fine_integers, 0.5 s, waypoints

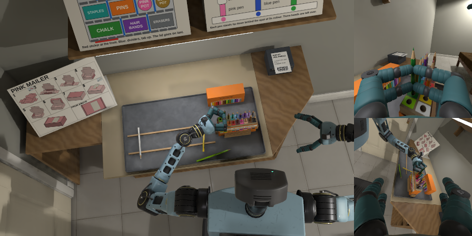R 356 -181 318, 15 88 -45, 87 10 49, 112, tips 19 -66 131, 19 66 131, -19 66 131, -19 -66 131. L 499 98 157, 56 -83 -1, -83 -56 1, 0, tips 19 7 108, 19 -7 108, -19 -7 108, -19 7 108. Base. Camera -169 115 1729, 38 12 -92, 6 -99 -10
35614,-18100,31801,-12963,-19723,-13367,11170,1860,-6581,13073,1857,6619,13063,-1857,6605,13097,-1857,-6594,13122,49853,9782,15693,16386,-8632,16207,0,1858,733,10778,1857,-684,10805,-1857,-695,10813,-1857,715,10805,0,0,0

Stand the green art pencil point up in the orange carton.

35628,-18082,31797,-12966,-19725,-13361,11170,1857,-6582,13074,1857,6613,13069,-1857,6644,13077,-1857,-6628,13064,49835,9733,14869,16426,-8632,16198,0,1858,633,10727,1857,-534,10654,-1857,-545,10664,-1857,465,10556,2,-7,1
